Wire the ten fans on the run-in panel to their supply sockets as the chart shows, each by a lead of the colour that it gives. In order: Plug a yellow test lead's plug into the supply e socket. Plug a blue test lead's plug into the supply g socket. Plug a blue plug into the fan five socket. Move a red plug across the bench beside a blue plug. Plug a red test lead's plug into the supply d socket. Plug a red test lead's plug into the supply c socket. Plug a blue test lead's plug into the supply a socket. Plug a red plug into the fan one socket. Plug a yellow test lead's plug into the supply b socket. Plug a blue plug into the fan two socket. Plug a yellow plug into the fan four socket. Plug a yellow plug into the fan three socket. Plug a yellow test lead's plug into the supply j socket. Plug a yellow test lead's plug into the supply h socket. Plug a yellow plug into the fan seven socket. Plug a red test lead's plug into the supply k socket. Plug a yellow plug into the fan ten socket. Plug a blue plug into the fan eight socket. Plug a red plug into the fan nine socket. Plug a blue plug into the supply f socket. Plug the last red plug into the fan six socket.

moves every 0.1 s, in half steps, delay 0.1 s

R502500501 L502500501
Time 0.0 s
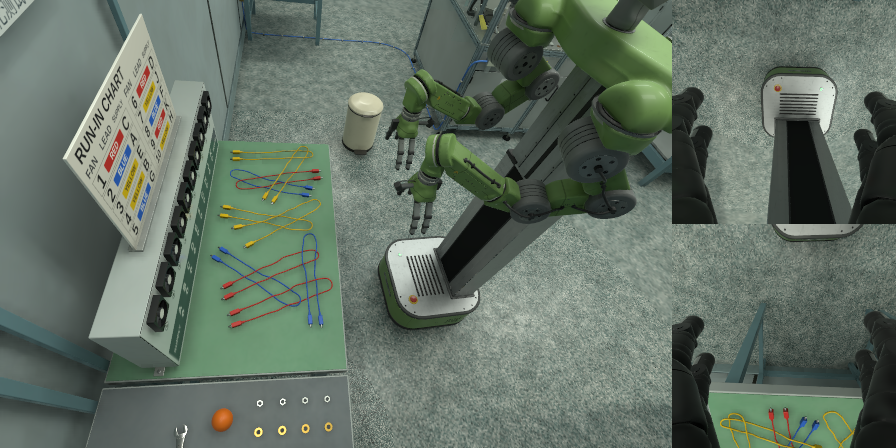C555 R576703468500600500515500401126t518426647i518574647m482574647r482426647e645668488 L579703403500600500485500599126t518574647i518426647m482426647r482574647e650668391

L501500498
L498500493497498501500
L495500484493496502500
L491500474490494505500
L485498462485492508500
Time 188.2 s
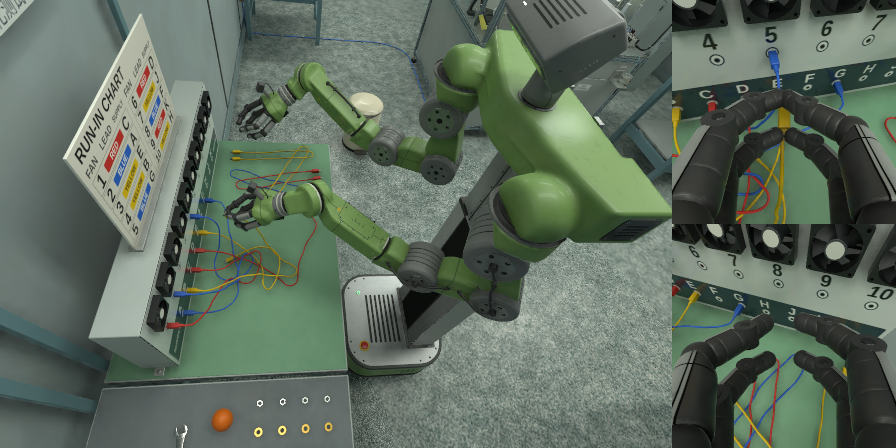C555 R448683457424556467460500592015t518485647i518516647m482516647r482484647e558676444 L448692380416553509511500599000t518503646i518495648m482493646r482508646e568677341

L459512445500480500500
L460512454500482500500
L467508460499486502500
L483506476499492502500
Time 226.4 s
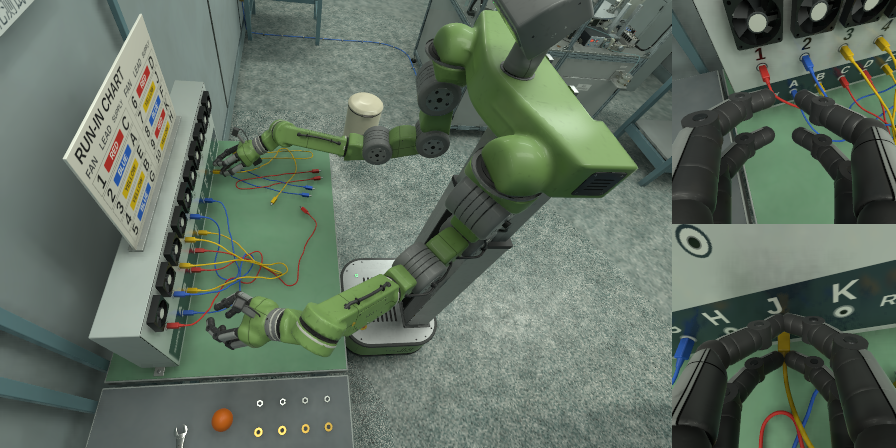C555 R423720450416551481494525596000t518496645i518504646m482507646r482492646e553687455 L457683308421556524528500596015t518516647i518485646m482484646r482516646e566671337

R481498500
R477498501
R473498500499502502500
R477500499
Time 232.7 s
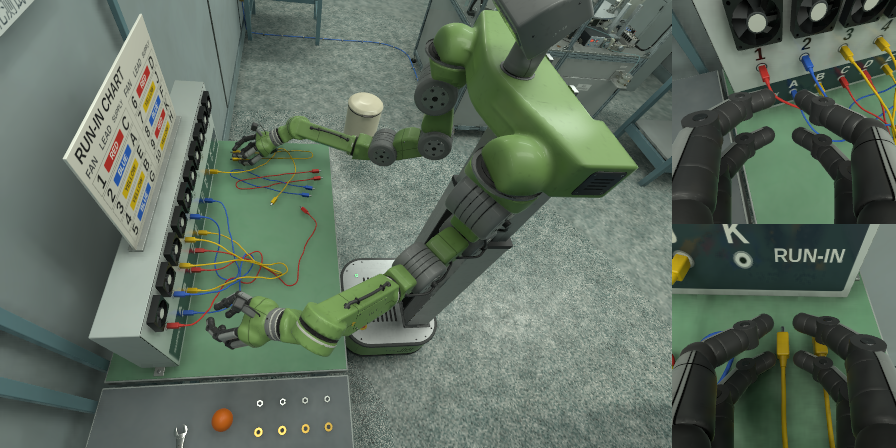C555 R434730476414550489487500599015t518485647i518515646m482516647r482485647e561692460 L457683308421556524528500596015t518516647i518485646m482484646r482516646e566671337

Rt500503500i500498500m500497500r500503500
Rt500505500i500496500m500495500r500505500
Ri500495500
Rt500505500i500495500m500494500r500505500
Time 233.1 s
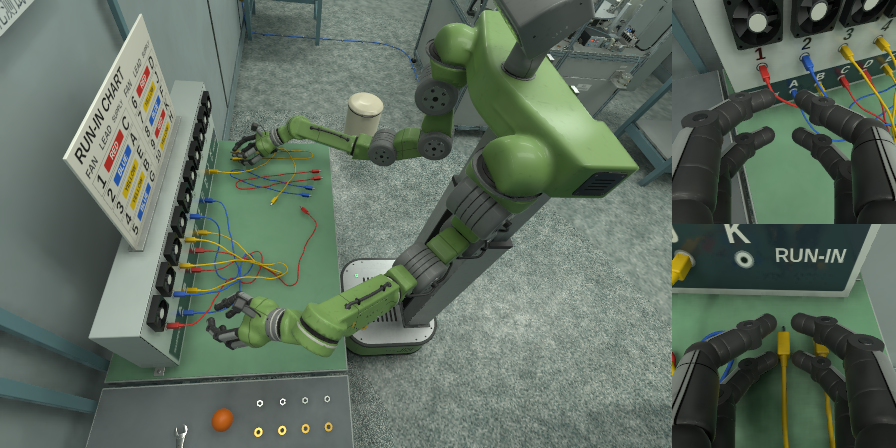C555 R434730476414550489487500599009t518488647i518513646m482513647r482487647e561692460 L457683308421556524528500596015t518516647i518485646m482484646r482516646e566671337

Rt500505500i500495500m500494500r500506500
Rt500505500i500495500m500499499r500501499
Rt500504500i500495500
Rt500503498i500495498m500492497r500507497
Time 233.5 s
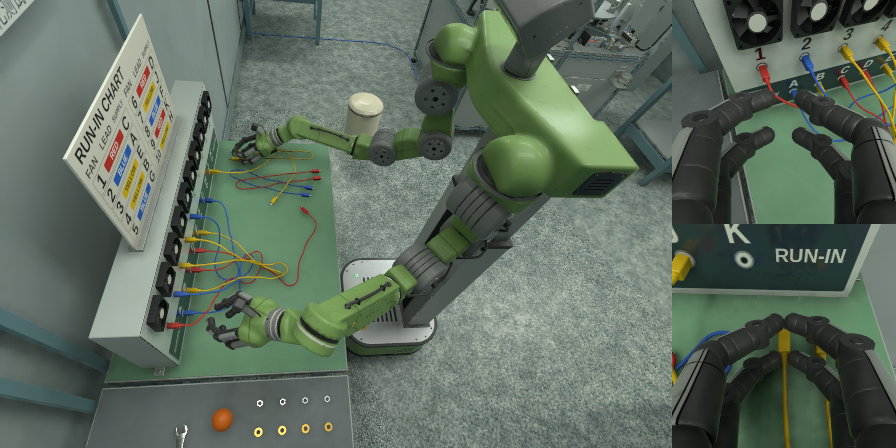C555 R434730476414550489487500599000t518493647i518508647m482510647r482490647e561692460 L457683308421556524528500596015t518516647i518485646m482484646r482516646e565671337

Rt500513492i500481489m500477489r500523489
R504502501t500508495i500488493m500484494r500515494
Rt500508496i500488493m500484493r500515493
Rt500520489i500472482m500468481r500532481
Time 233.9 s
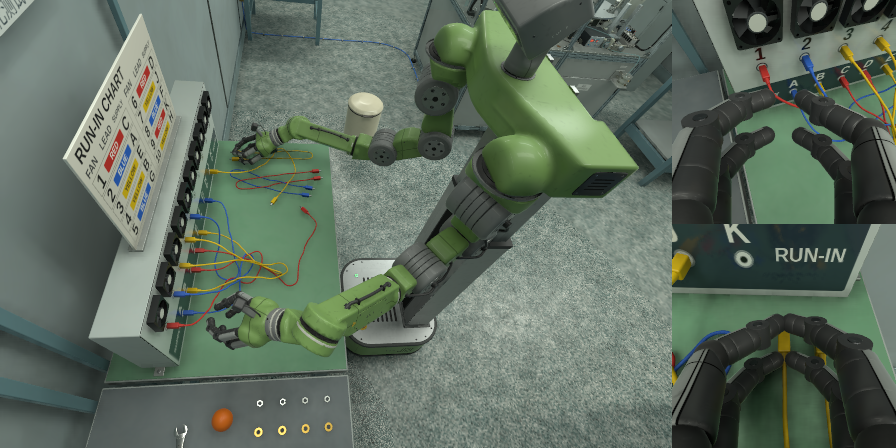C555 R434730476414550489487500599000t518495645i518506645m482508646r482492646e561692460 L457683308421556524528500596015t518516647i518485646m482484646r482516646e566671337

Rt500530478i500459466m500456464r500544465
Ri500459466m500456464r500545464
Rt500529479m500456464
R504486499
R508462496
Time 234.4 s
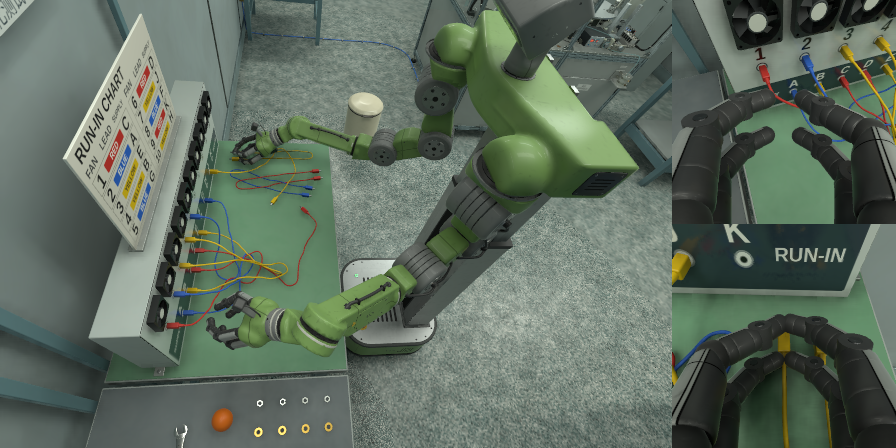C555 R434730476414550489487500599000t518497644i518506645m482508646r482492646e561692460 L457683308421556524528500596015t518516647i518485646m482484646r482516646e566671337

R505438478500500494500
R502430448500500485500
R498434420505500485500
R501452399508502488500
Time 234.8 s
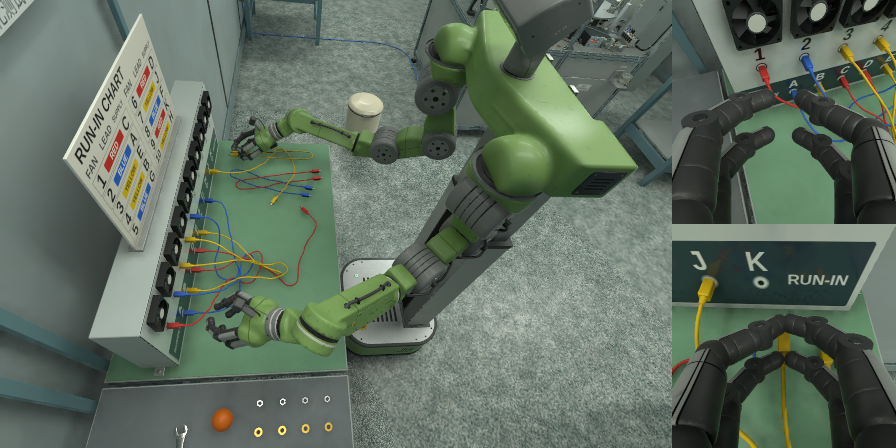C555 R434720470417554489487500599000t518497644i518506645m482508646r482492646e561688458 L457683308421556524528500596015t518516647i518485646m482484646r482516646e566671337

R504474390510504495500
R504490388512504502500
R503508398517504507500
R499520418522504511500
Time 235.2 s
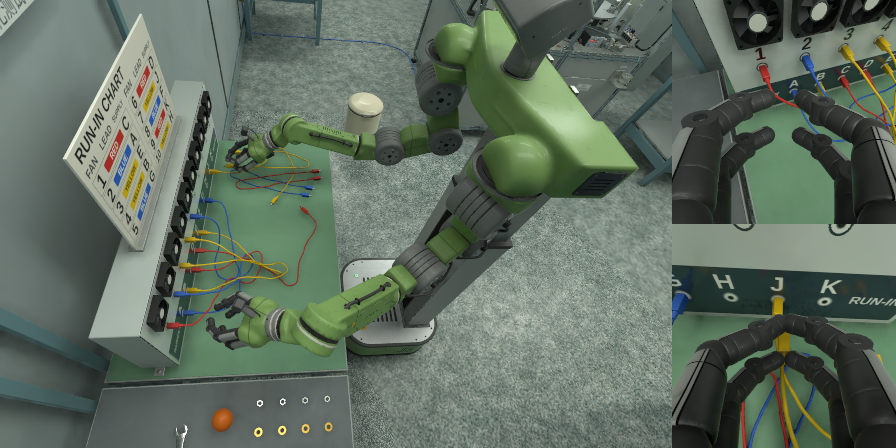C555 R435714445419558496490492599000t518497644i518506645m482508646r482492646e563685451 L457683308421556524528500596015t518516647i518485646m482484646r482516646e566671337

R497526436523504514500
R495526450521504513500
R498520468514502509500
R500508487506500506500
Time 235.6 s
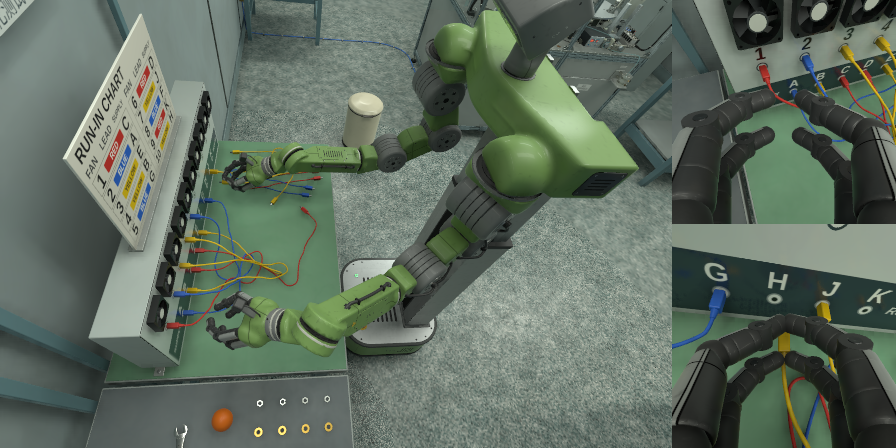C555 R433719433414551508494476597000t518497644i518506645m482508646r482492646e562689447 L457683308421556524528500596015t518516647i518485646m482484646r482516646e566671337

hold
hold
hold
hold
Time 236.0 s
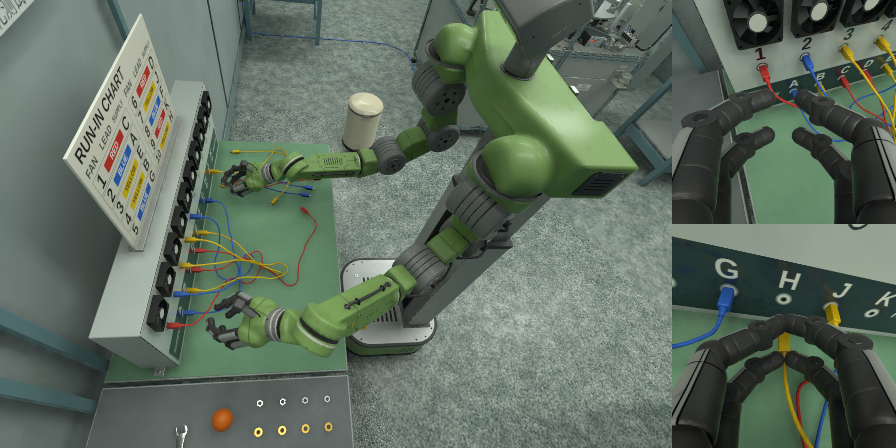C555 R433720432413549508495474596000t518497644i518506645m482508646r482492646e562689447 L457683308421556524528500596015t518516647i518485646m482484646r482516646e566671337

R487498500499500496500
R471498499500500494500
R465496499500500494500
R468498500500500494500
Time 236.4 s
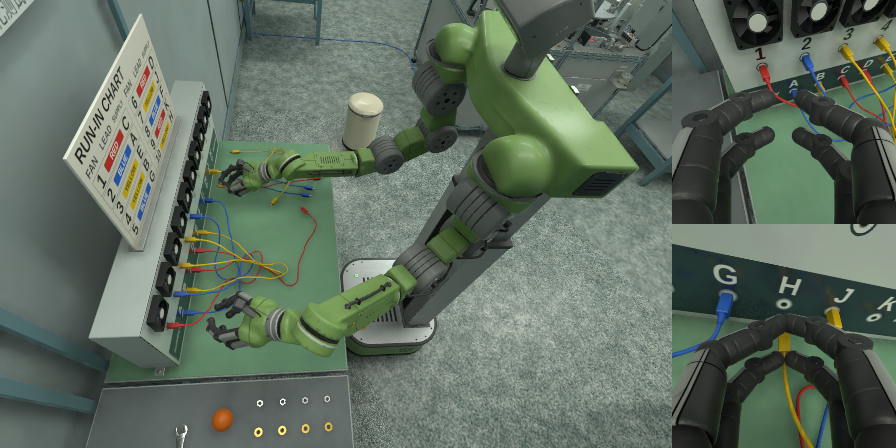C555 R430720432414551508494474596000t518497644i518506645m482508646r482492646e558688446 L457683308421556524528500596015t518516647i518485646m482484646r482516646e566671337

R477496499499500496500
R487498500
R491500501
R491498501
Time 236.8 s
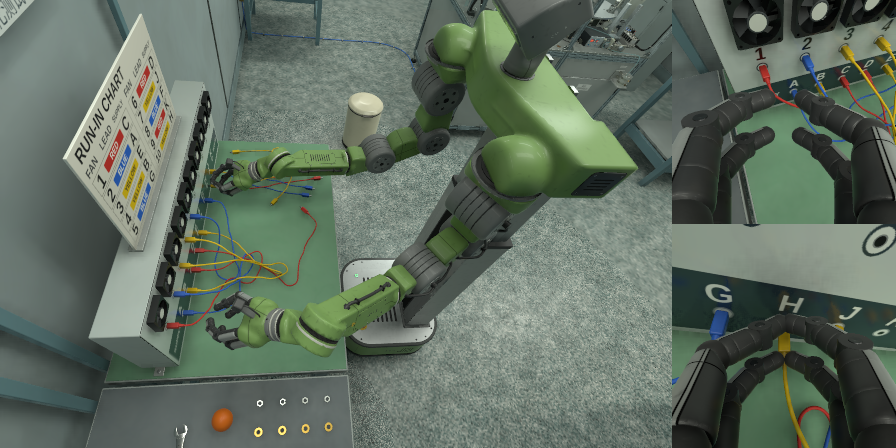C555 R425720431416554508493474596000t518497644i518506645m482508646r482492646e552686445 L457683308421556524528500596015t518516647i518485646m482484646r482516646e566671337

R494496500
hold
hold
R490500499
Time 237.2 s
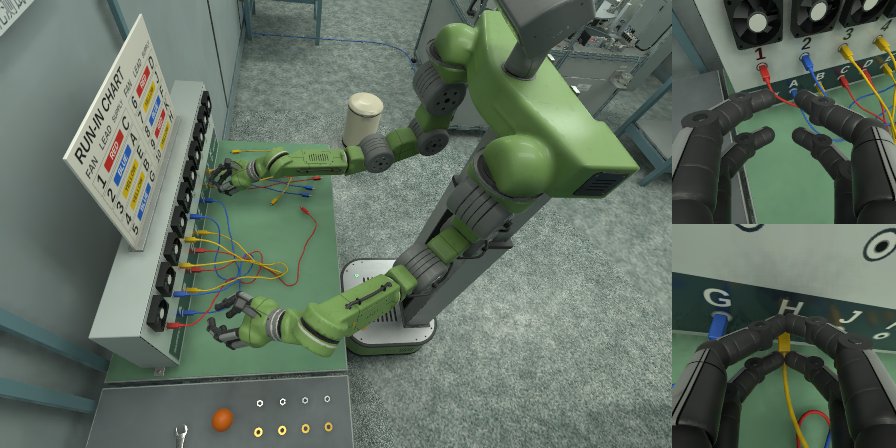C555 R424720431416554509493474596000t518497644i518506645m482508646r482492646e551686445 L457683308421556524528500596015t518516647i518485646m482484646r482516646e566671337

R484500499
R477498499
R473498500
R477500499
